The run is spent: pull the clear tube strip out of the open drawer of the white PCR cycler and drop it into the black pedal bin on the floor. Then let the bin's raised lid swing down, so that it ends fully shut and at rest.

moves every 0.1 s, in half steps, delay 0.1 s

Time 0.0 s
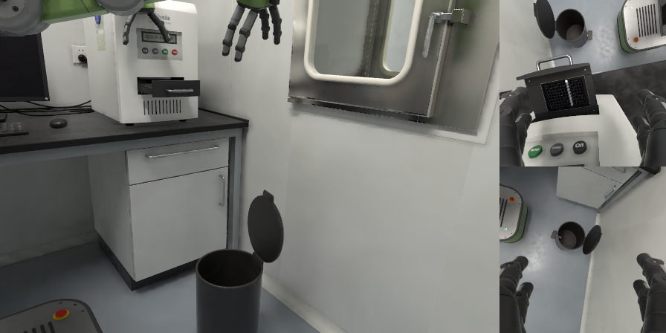C517 R502487464494590543562470572126t518426647i518574647m482574647r482426647e440466419 L407482579515599494410511457126t518574647i518426647m482426647r482574647e358450523

R499498499 L499498499
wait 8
L499500499t500499500i500501500m500501500r500499500
L499506501504498504500t500494500i500506500m500506500r500494500
L503516506509496508500t500488500i500512500m500512500r500488500
L509528511516492512500t500489500i500512500m500512500r500488500
L512538517520490516500t500491500i500511500m500511500r500489500
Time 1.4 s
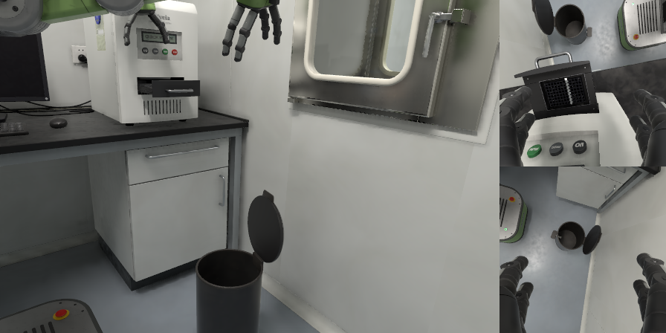C517 R502487464494590543562470572126t518426647i518574647m482574647r482426647e440466419 L407483580512599497411510456119t518568647i518432647m482432647r482568647e359451523

L515544519523488519500t500494500i500511500m500511500r500489500
L516546521525488520500t500495500i500511500m500511500r500489500
L516546521526486522500t500495500i500511500m500511500r500489500
L513546521526486522500t500493499i500511497m500511497r500489497
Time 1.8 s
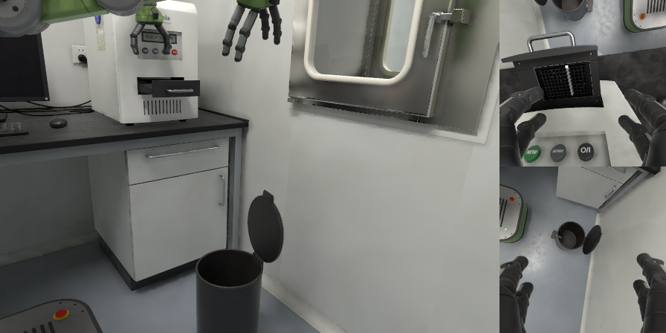C517 R502487464494590543562470572126t518426647i518574647m482574647r482426647e440466419 L410492585498599513413505450094t518557647i518447647m482447647r482553647e364460522

L513546521525488520500t500492500i500511493m500511493r500489493
L515546522525488520500t500491500i500512488m500512488r500488488
L516542521525488520500t500491498i500512487m500512487r500488487
L515540519525490518500t500491493i500511490m500511490r500489490
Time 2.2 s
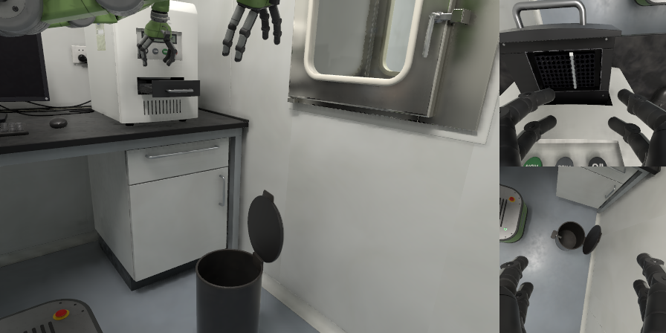C517 R502487464494590543562470572126t518426647i518574647m482574647r482426647e440466419 L413502590481594528418501443070t518548647i518462640m482462640r482538640e371467521

L509530514519492512500t500491490i500511495m500510495r500490495
L503520508512494508500t500490487i500510498m500510498r500491498
R496498499 L500508503507498504500t500489490i500512500m500512500r500488500
Lt500491494i500505500m500505500r500495500
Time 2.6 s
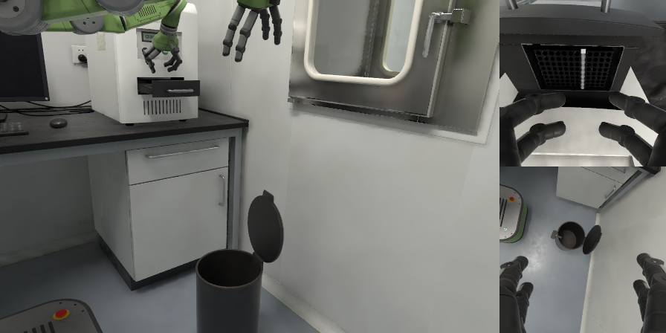C517 R502487464494590543562470572126t518426647i518574647m482574647r482426647e440466419 L415508593470587538422500437044t518535637i518475631m482475631r482526631e376471521

Lt500493498i500505500m500505500r500495500
Lt500493500m500503500r500497500
L499500499t500494500
Lt500495500
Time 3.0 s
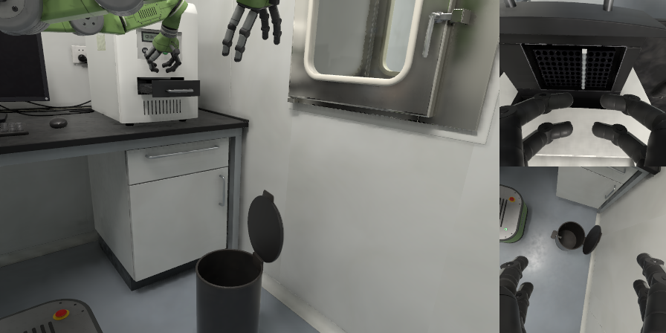C517 R502487464494590543562470572126t518426647i518574647m482574647r482426647e440466418 L415508594469586540422501438026t518525631i518482631m482482631r482518631e376471520

Lt500495500
L497502500t500499499i500502499m500502499r500498499
L492518503499500501500t500497498i500506497m500506497r500494497
L489534506t500499499i500501499m500501499r500499499
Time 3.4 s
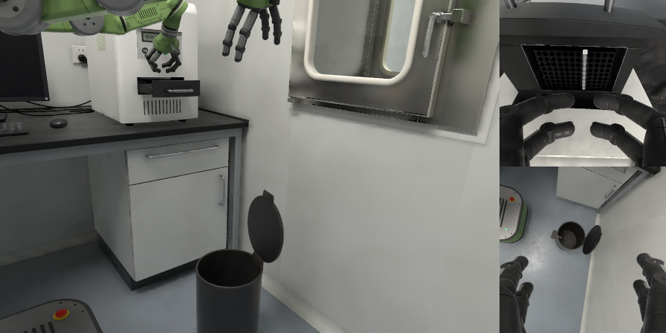C517 R502487464494590543562470572126t518426647i518574647m482574647r482426647e440466419 L415509594469586540422501438019t518519631i518483630m482484631r482516631e376472520

L490544507t500498501i500499501m500498501r500502501
L492546506i500497502
L494540503r500502501
L496532499e499510501
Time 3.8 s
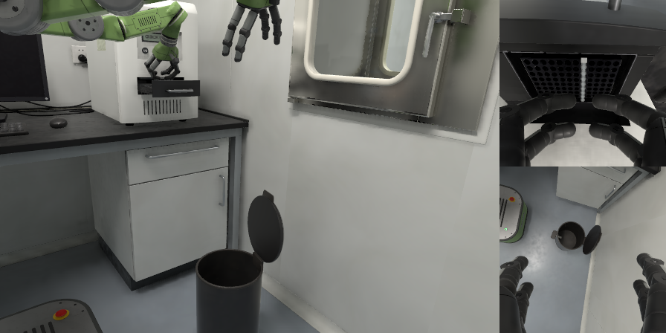C517 R502487464494590543562470572126t518426647i518574647m482574647r482426647e440466419 L414517595468587539422499437017t518517631i518485630m482484630r482516630e376476521

L497522497
L497514497
hold
hold
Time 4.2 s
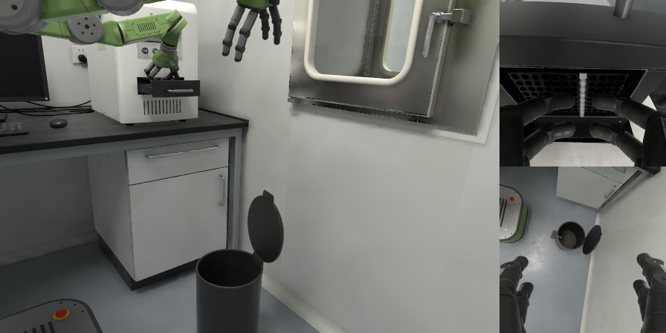C517 R502487464494590543562470572126t518426647i518574647m482574647r482426647e440466418 L413522595468586539422500437017t518517631i518484631m482484631r482516631e375478521

hold
Lt500495500i500505500m500505500r500495500
hold
Lt500495500i500505500m500505500r500495500
Lt500497500i500505500m500505500r500495500
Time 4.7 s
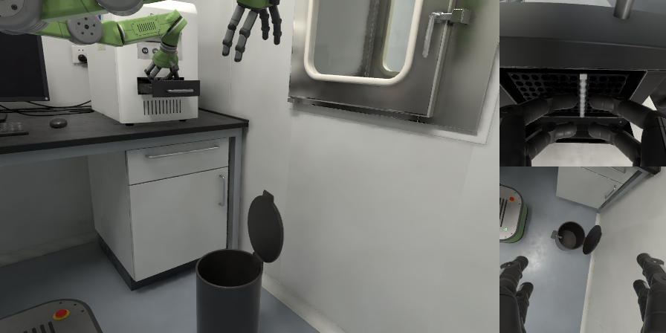C517 R502487464494590543562470572126t518426647i518574647m482574647r482426647e440466419 L414523595469587539422500438010t518513630i518487630m482487631r482513631e375478521

Lt500497500m500505500r500495500
Lt500500501i500500501m500505500r500495500
L496500499t500502500i500499500m500505500r500495500
Lt500498499i500504498m500503498r500497498
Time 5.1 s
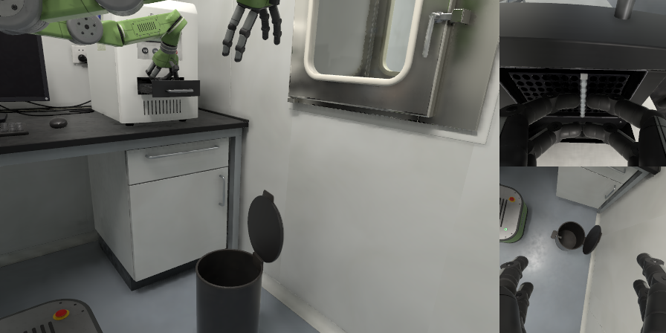C517 R502487464494590543562470572126t518426647i518574647m482574647r482426647e440466418 L414522595469587539422500438006t518511631i518489631m482492631r482508631e375478521

Lt500494496i500510494m500508494r500492494
L497500500t500490494i500515491m500513490r500488490
Li500516491r500487491
Li500511494m500511493r500489493
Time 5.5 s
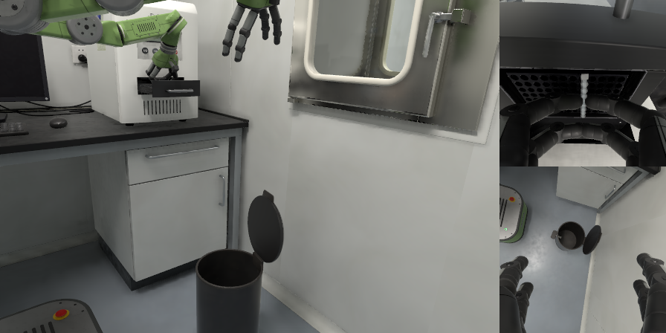C517 R502487464494590543562470572126t518426647i518574647m482574647r482426647e440466419 L413523595468587539422500438001t518510630i518492629m482495629r482505629e375478521

Lt500493496i500510496m500509495r500491495
Lt500494497i500508497m500508496r500492497
L497498500t500492496i500509495m500509495r500491495
L497498500t500491495i500511494m500511493r500489494
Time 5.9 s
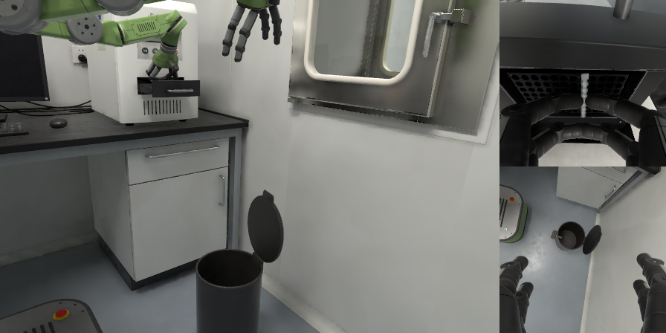C517 R502487464494590543562470572126t518426647i518574647m482574647r482426647e440466419 L414523595468587539422500438001t518510630i518492630m482494629r482505629e375478521

Lt500492495i500509494m500510494r500491494
Lt500494496i500508496m500508495r500492496
L497496500t500492495i500510494m500511494r500490494
L497492500t500495497i500506497m500506497r500495497
L499488499t500496498i500505497m500505497
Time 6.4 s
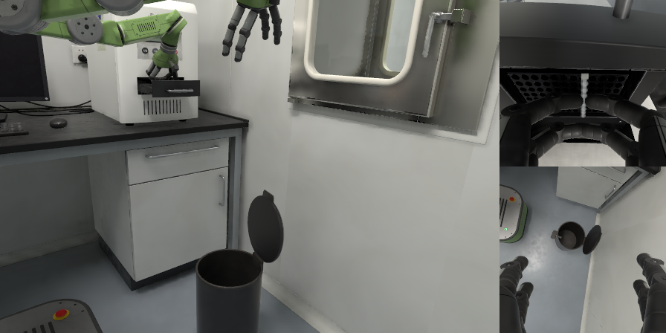C517 R502487464494590543562470572126t518426647i518574647m482574647r482426647e440466419 L413522595468586539422500438001t518509630i518492630m482494629r482505629e375478521

L499484499
L499478499
L496472499
L497462497
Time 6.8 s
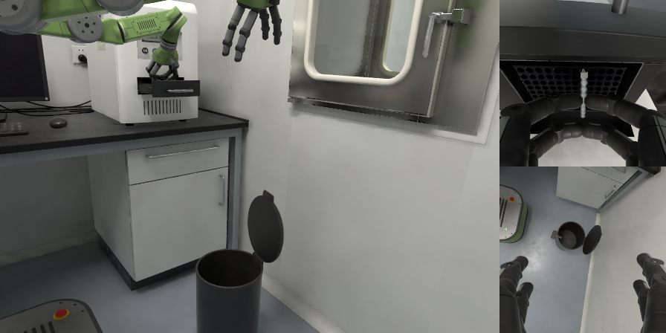C517 R502487464494590543562470572126t518426647i518574647m482574647r482426647e440466418 L414519595468587539422500438001t518509630i518492630m482494630r482506629e375476521

L500454494
L507446490
L509446484
L508456486
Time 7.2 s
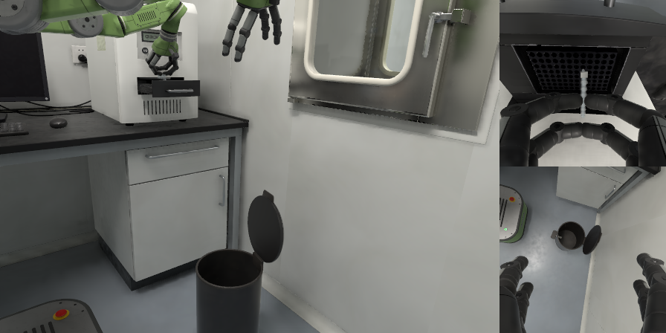C517 R502487464494590543562470572126t518426647i518574647m482574647r482426647e440466418 L414510594469587539422500438001t518509630i518492630m482494630r482506629e376472521

hold
L500494497
hold
hold
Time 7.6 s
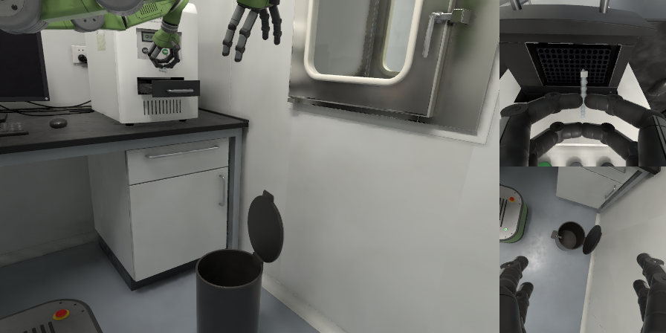C517 R502487464494590543562470572126t518426647i518574647m482574647r482426647e440466418 L416505592468587539422500438001t518509630i518492630m482494630r482506629e377469520

hold
hold
L494498497
hold
L496498499
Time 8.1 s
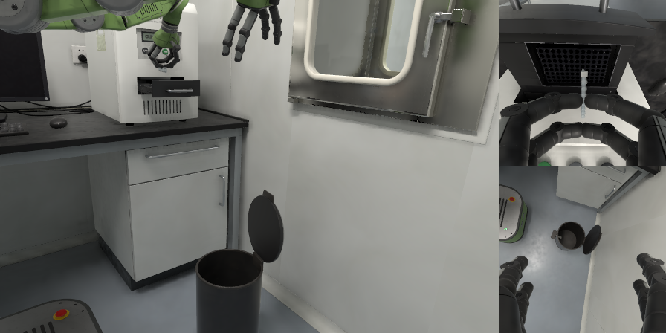C517 R502487464494590543562470572126t518426647i518574647m482574647r482426647e440466418 L415505592468586539422500438001t518509630i518492630m482494630r482506629e377469520

hold
hold
L508496486500506500500
L522492468500514500500
L539488443500524500500
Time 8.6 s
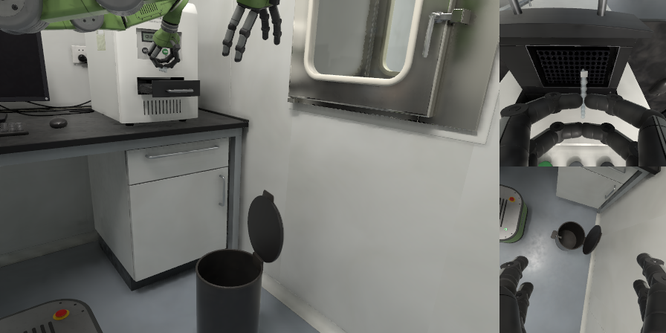C517 R502487464494590543562470572126t518426647i518574647m482574647r482426647e440466418 L417504591470587540420500440001t518509630i518492630m482494630r482506629e377469520

L551484425501532499500
L559488416501538499500
L561494417500540500500i500508496m500507496r500493497
L561502423500540500500t500495497i500509495m500509495r500492496
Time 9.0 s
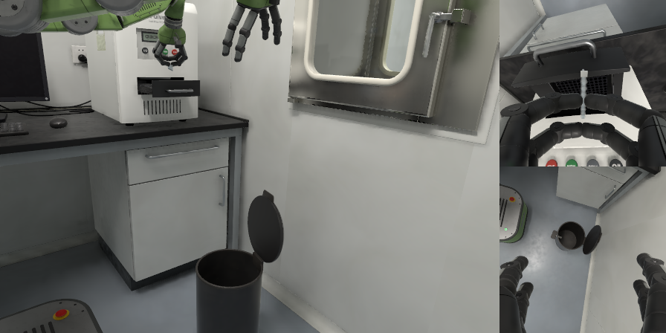C517 R502487464494590543562470572126t518426647i518574647m482574647r482426647e440466418 L429502576480586547408501461001t518509630i518492630m482494630r482506629e377472511

L560512427500540500500t500494496i500510493m500510493r500490494
L559524432500540500500t500495497i500509495m500509495r500492496
L556532434501540499500t500497499i500505497m500506497r500495498
L556540437501538499500t500497498i500506496r500495497
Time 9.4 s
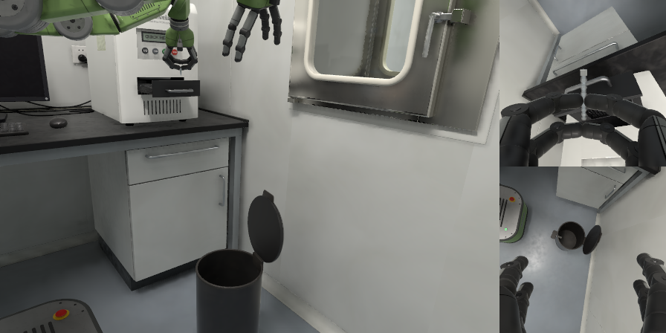C517 R502487464494590543562470572126t518426647i518574647m482574647r482426647e440466419 L442505561494586551401500488000t518509630i518492630m482494630r482505629e378476503

L556548440501538499500t500495497i500508495m500508495r500493496
L555560447501540499500i500509494m500510494r500491494
L555570450500540497500t500493496i500511493m500511493r500490494
L554574451500540497500i500512492m500512492r500489493
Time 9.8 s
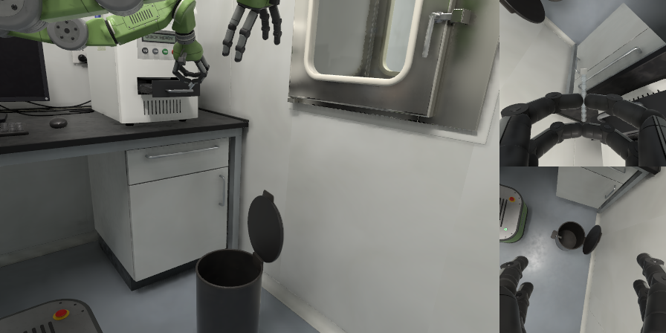C517 R502487463494590543562470572126t518426647i518574647m482574647r482426647e440466419 L455517549508585552401500516000t518509630i518492630m482494630r482505629e378483497

L555576453500542497500t500492495i500514491m500513491r500487492
L554578454501542499500
L554578454501540499500t500491495i500515491m500514491r500486492
L554576454500540497500
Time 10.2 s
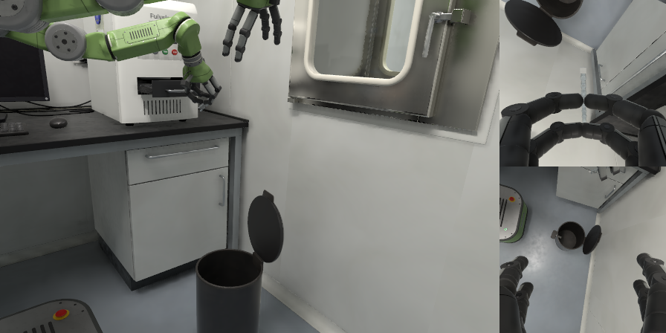C517 R502487464494590543562470572126t518426647i518574647m482574647r482426647e440466419 L467533539523585548410500544000t518508630i518493630m482494630r482505629e378489493

L554576454500540497500
L554576454501542496500
L554576454501542496500
L552574456500540497500t500493496i500511493m500512494r500489494
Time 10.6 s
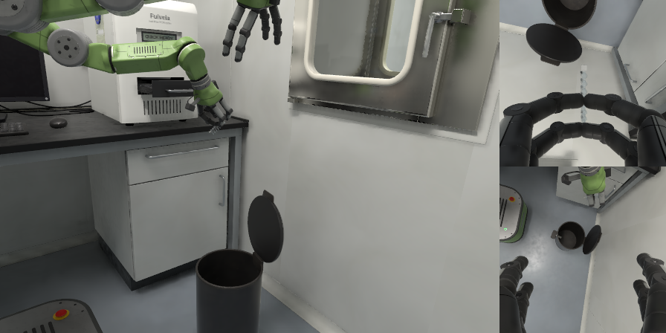C517 R502487464494590543562470572126t518426647i518574647m482574647r482426647e440466419 L480549529536584540426500567000t518508630i518494630m482494630r482505629e381493491

L548568460500536497500t500496498i500507496m500508497r500493497
L536552470500528497500t500497498i500504497m500506498r500496498
L522534482500518497500
L510514493499510499500
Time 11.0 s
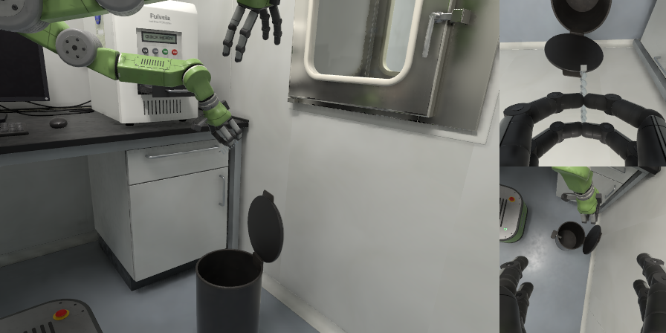C517 R502487464494590543562470572126t518426647i518574647m482574647r482426647e440466419 L490562522544584531443500582000t518508630i518494631m482494631r482505630e386493491

hold
Lr500495498
hold
hold
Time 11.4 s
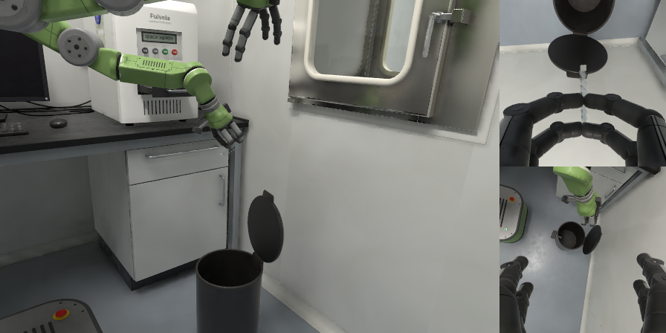C517 R502487464494590543562470572126t518426647i518574647m482574647r482426647e440466419 L491563521545584529445500584000t519508630i518494631m482494631r482505630e387492491

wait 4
L497498503
R496504499 L499504501
R497512500e504516501 L497510500e506500500
R497518500e504524501 L496518499e506506500
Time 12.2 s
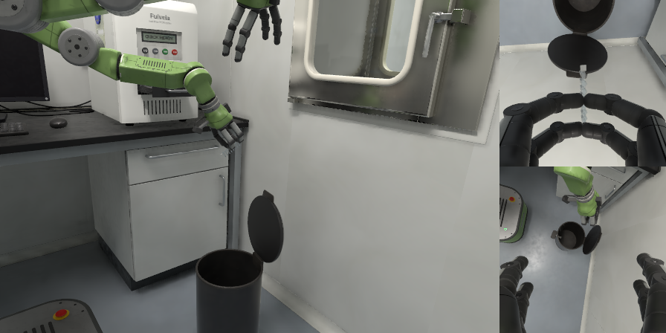C517 R502487463494590543562470572126t518426647i518574647m482574647r482426647e440467418 L491563521545584529445500584000t519508630i518494631m482494631r482505630e388492491

R497524500e504526501 L497526500e506510500
R497522500e501524501 L499522501e506514500
R497518500e503520500 L497518500e503518500
R496516502e503520500 L497516500e501518499
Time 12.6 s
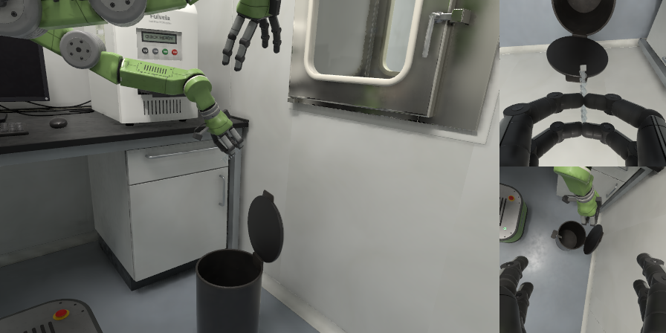C517 R502492463494590543562470572126t518426647i518574647m482574647r482426647e440472419 L491568521545584529445500584000t519508630i518494631m482494631r482505630e388495491

R494518500e503520500 L496518499e503518500
R494516500e504520501 L497516500e503516500
R497516500e504520501 L497516500e503516500
R497518500e504520501 L497518500e503516500
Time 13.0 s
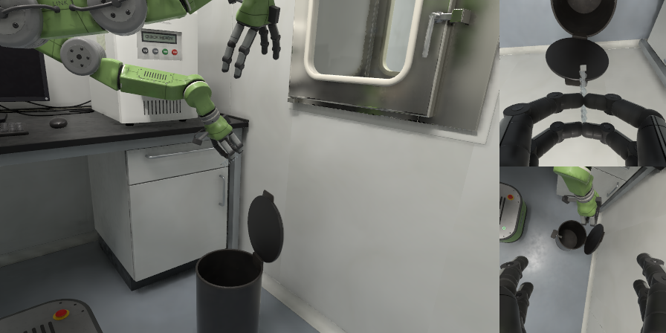C517 R502496464494590543562470572126t518426647i518574647m482574647r482426647e440476419 L491572521545584529445500584000t519508630i518494631m482494631r482505630e388499491

R497518500e503518500 L497516500e503516500
R497516500e503518500 L497514500e503516500
R497514500e504516501 L497514500e503516500
R496514499e504518501 L497516500e503516500
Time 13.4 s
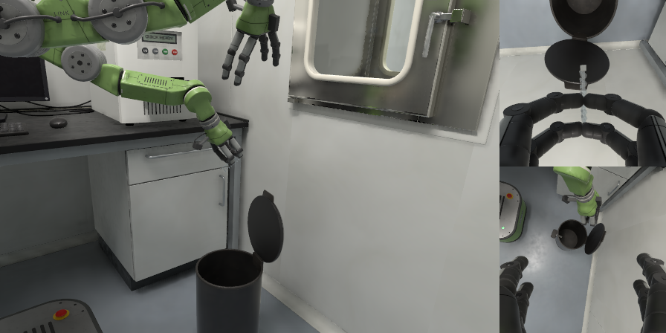C517 R502500464494590543562470572126t518426647i518574647m482574647r482426647e440480419 L491576521545584529445500584000t519508630i518494631m482494631r482505630e388503491

R496516499e503520500 L497518500e503516500
R497516500e504518501 L497516500e503516500
R497516500e504518501 L497516500e503516500
R496516502e504518501 L497516500e503516500
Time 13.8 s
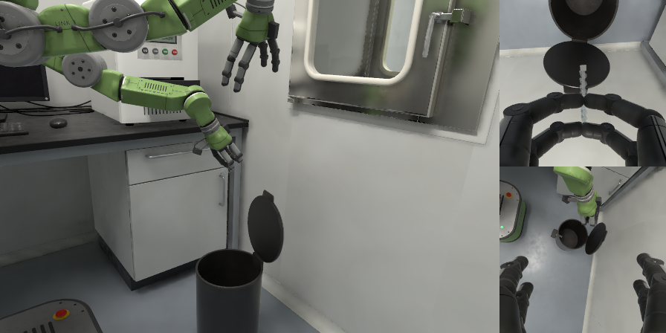C517 R502504463494590543562470572126t518426647i518574647m482574647r482426647e440483418 L491580521545584529445500584000t519508630i518494631m482494631r482505630e388506491

R496518502e503520500 L497518500e503516500
R497518500e503520500 L497516500e503516500
R497516500e503518500 L497514500e503516500
R497514500e503518500 L497516500e503516500
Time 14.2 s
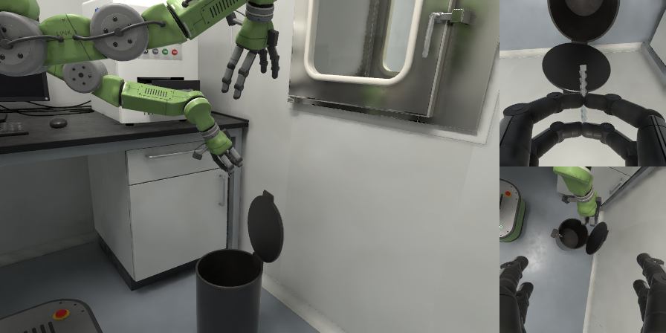C517 R502508464494590543562470572126t518426647i518574647m482574647r482426647e440487419 L491584521545584529445500584000t519508630i518494631m482494631r482505630e388510491

R496516499e503520500 L497518500e503516500
R496516499e503520500 L497516500e503516500
R497518500e503520500 L499516501e503516500
R497518500e504520501 L497518500e503516500
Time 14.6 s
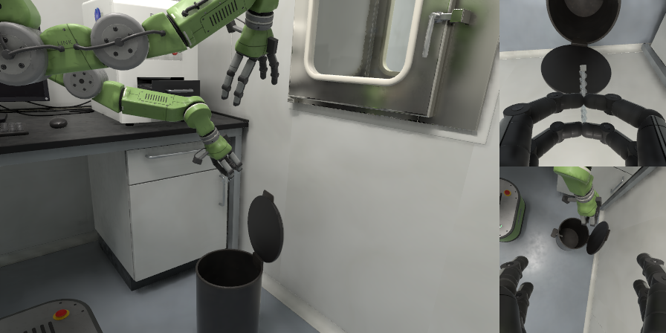C517 R502512463494590543562470572126t518426647i518574647m482574647r482426647e440491418 L491588521545584529445500584000t519508630i518494631m482494631r482505630e388514491

R496516502e504520501 L497518500e503516500
R496514502e504516501 L497514500e501516499
R497514500e503514500 L497512500e503516500
R497516500e503518500 L497516500e503514500
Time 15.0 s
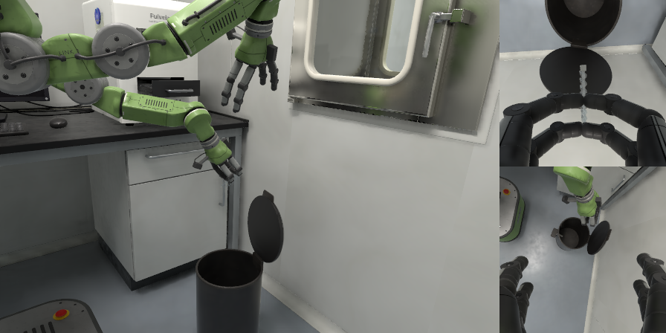C517 R502516464494590543562470572126t518426647i518574647m482574647r482426647e440495419 L491592521545584529445500584000t519508630i518494631m482494631r482505630e388518491

R497516500e503518500 L497516500e503514500
R497514500e503518500 L497516500e503514500
R497514500e503516500 L499512501e503514500
R497514500e503516500 L497514500e503516500
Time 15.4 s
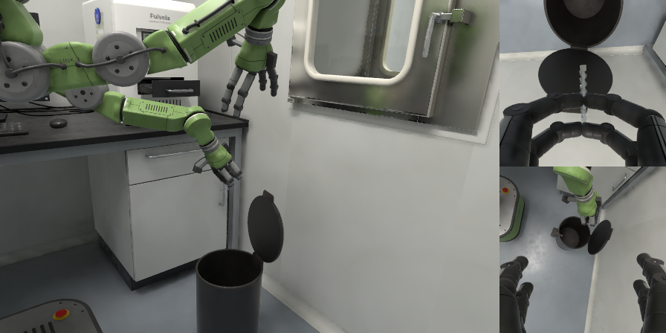C517 R502519464494590543562470572126t518426647i518574647m482574647r482426647e440498419 L491595521545584529445500584000t519508630i518494631m482494631r482505630e388521491

R496514499e503516500 L497512500e501516499
R496512499e504518501 L497514500e501514499
R497516500e504520501 L497518500e504514498
R497518500e504520501 L497518500e503516500
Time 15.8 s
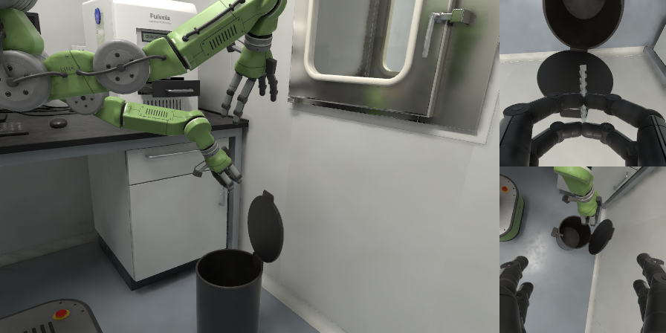C517 R502522463494590543562470572126t518426647i518574647m482574647r482426647e440502418 L491598521545584530445500584000t519508630i518494631m482494631r482505630e388525491

R497516500e503518500 L497516500e503516500
R497514500e503516500 L499512501e503514500
R497514500e503516500 L497514500e503514500
R496514502e503516500 L497514500e503514500
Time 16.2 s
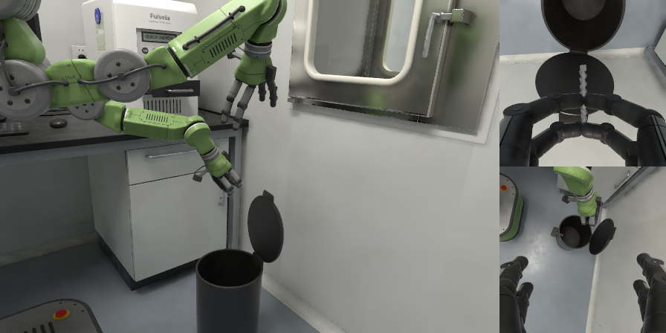C517 R502526463494590543562470572126t518426647i518574647m482574647r482426647e440505419 L491602521545584529445500584000t519508630i518494631m482494631r482505630e388528491

R496514502e503516500 L497514500e503514500
R497514500e503516500 L497514500e503514500
R497514500e503518500 L497514500e503514500
R497514500e503518500 L499516499e503514500
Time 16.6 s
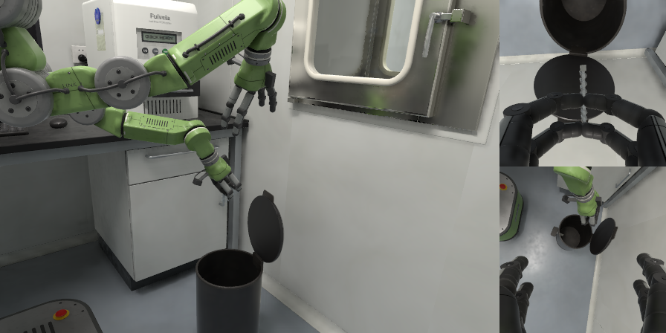C517 R502530464494590543562470572126t518426647i518574647m482574647r482426647e440509419 L491605521545584529445500584000t519508630i518494631m482494631r482505630e388532491

R497514500e503518500 L499516499e503516500
R497514500e503518500 L497514500e501516499
R497514500e503516500 L497514500e501514499
R497514500e503516500 L497514500e503514500
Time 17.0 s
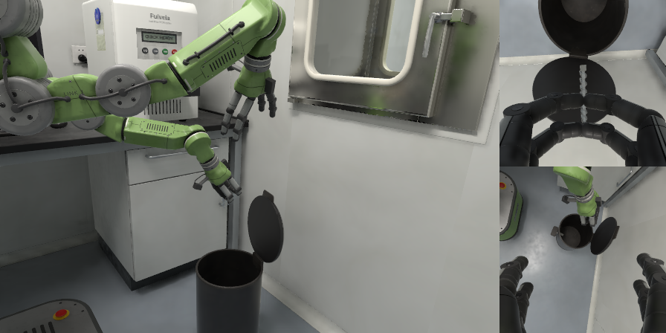C517 R502533464494590543562470572126t518426647i518574647m482574647r482426647e440512419 L491609521545584529445500584000t519508630i518494631m482494631r482505630e388535491

R496516499e503518500 L497514500e503514500
R497516500e503518500 L499514501e503514500
R497514500e503518500 L499516501e503514500
R497514500e504516501 L497516500e501516499
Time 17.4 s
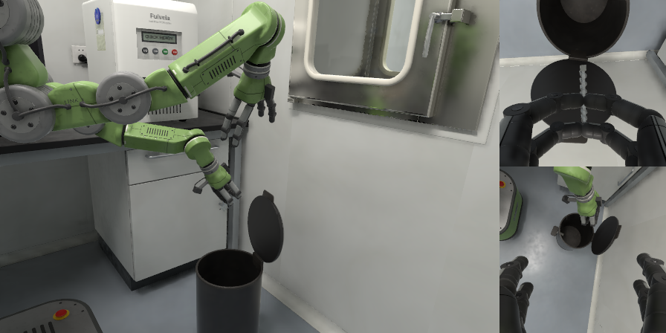C517 R502537463494590543562470572126t518426647i518574647m482574647r482426647e440516419 L491612521545584529445500584000t519508630i518494631m482494631r482505630e388539491

R497514500e503516500 L497514500e501516499
R497514500e503518500 L497514500e501514499
R497514500e503518500 L497514500e503514500
R497514500e503518500 L497514500e503514500
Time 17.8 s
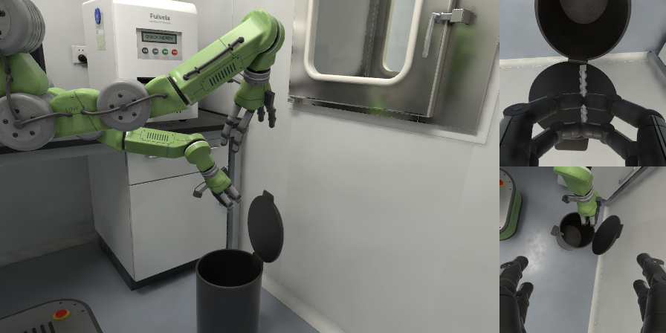C517 R502540464494590543562470572126t518426647i518574647m482574647r482426647e440519419 L491616521545584530445500584000t519508630i518494631m482494631r482505630e388542491

R497516500e503516500 L499514499e503514500
R497514500e503516500 L497514500e503514500
R497514500e503518500 L497514500e503514500
R497514500e503518500 L499514501e503514500
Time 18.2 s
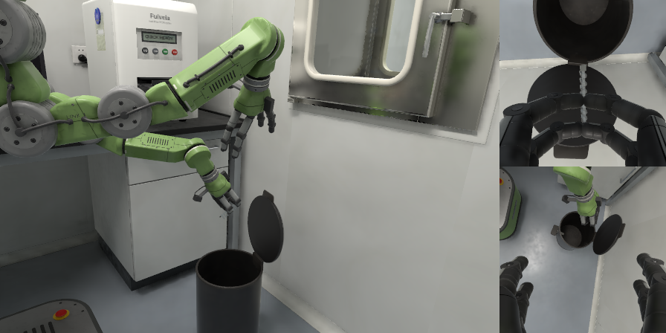C517 R502543464494590543562470572126t518426647i518574647m482574647r482426647e440523419 L491619521545584529445500584000t519508630i518494631m482494631r482505630e388546491

R497516500e501518501 L497516500e503516500
R497514500e501516501 L497514500e503516500
R497514500e503516500 L497514500e501514499
R497514500e503516500 L500514500e504512498
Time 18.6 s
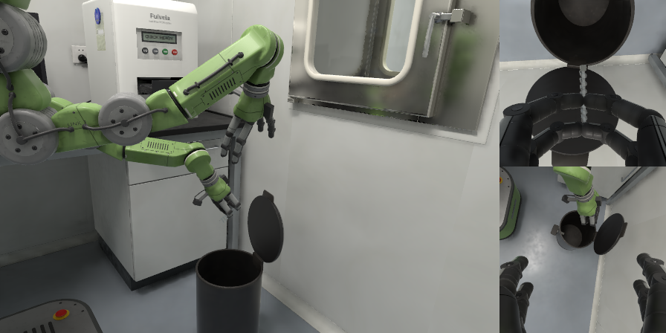C517 R502547464494590543562470572126t518426647i518574647m482574647r482426647e440526419 L490623521545584529445500584000t519508630i518494631m482494631r482505630e388549491

R497514500e503518500 L499514499e503514500
R497514500e503518500 L497514500e501516499
R497514500e503516500 L497514500e501516499
R497514500e501516501 L499514501e503514500
